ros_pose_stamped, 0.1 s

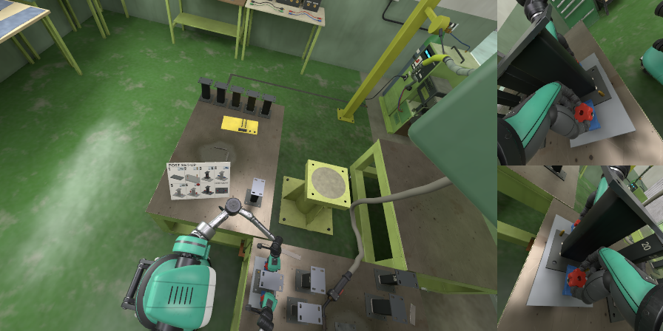R 567 38 67, 0 0 -100, 34 94 0, 17, tips 14 24 124, 15 69 125, 6 43 65, -10 40 59, -21 41 53. L 571 213 69, 0 0 -100, -13 99 0, 17, tips 16 -24 124, 16 -69 125, 7 -43 66, -10 -40 59, -21 -40 53. Base. Camera 278 17 1475, 3 54 -84, 98 16 14
right_pose: {position: {x: 0.5665, y: 0.0385, z: 0.0673}, orientation: {x: 0.173, y: 0.985, z: -0.002, w: 0.002}}
right_gripper: {position: 0.0174}
right_thumb: {thumb_x: 0.0144, thumb_y: 0.0237, thumb_z: 0.1243}
right_index: {index_x: 0.0151, index_y: 0.0687, index_z: 0.1251}
right_middle: {middle_x: 0.0063, middle_y: 0.0435, middle_z: 0.0655}
right_ring: {ring_x: -0.0097, ring_y: 0.0404, ring_z: 0.0587}
right_little: {little_x: -0.0214, little_y: 0.0406, little_z: 0.0532}
left_pose: {position: {x: 0.5713, y: 0.2135, z: 0.0686}, orientation: {x: -0.066, y: 0.998, z: 0.001, w: 0.001}}
left_gripper: {position: 0.0174}
left_thumb: {thumb_x: 0.0159, thumb_y: -0.0237, thumb_z: 0.1239}
left_index: {index_x: 0.0156, index_y: -0.0687, index_z: 0.1249}
left_middle: {middle_x: 0.0067, middle_y: -0.0433, middle_z: 0.0661}
left_ring: {ring_x: -0.0096, ring_y: -0.0399, ring_z: 0.0587}
left_little: {little_x: -0.0212, little_y: -0.0399, little_z: 0.0533}
base: {forward: 0.0000, left: 0.0000, turn_left: 0.000}

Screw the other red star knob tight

right_pose: {position: {x: 0.5670, y: 0.0393, z: 0.0669}, orientation: {x: 0.386, y: 0.923, z: -0.002, w: 0.001}}
right_gripper: {position: 0.0026}
right_thumb: {thumb_x: 0.0164, thumb_y: 0.0347, thumb_z: 0.1213}
right_index: {index_x: 0.0174, index_y: 0.0571, index_z: 0.1224}
right_middle: {middle_x: 0.0063, middle_y: 0.0444, middle_z: 0.0635}
right_ring: {ring_x: -0.0097, ring_y: 0.0412, ring_z: 0.0573}
right_little: {little_x: -0.0214, little_y: 0.0415, little_z: 0.0512}
left_pose: {position: {x: 0.5703, y: 0.2131, z: 0.0682}, orientation: {x: 0.156, y: 0.988, z: 0.001, w: 0.001}}
left_gripper: {position: 0.0028}
left_thumb: {thumb_x: 0.0159, thumb_y: -0.0327, thumb_z: 0.1219}
left_index: {index_x: 0.0166, index_y: -0.0587, index_z: 0.1219}
left_middle: {middle_x: 0.0067, middle_y: -0.0433, middle_z: 0.0641}
left_ring: {ring_x: -0.0096, ring_y: -0.0410, ring_z: 0.0574}
left_little: {little_x: -0.0212, little_y: -0.0409, little_z: 0.0513}
base: {forward: 0.0000, left: -0.0001, turn_left: 0.000}
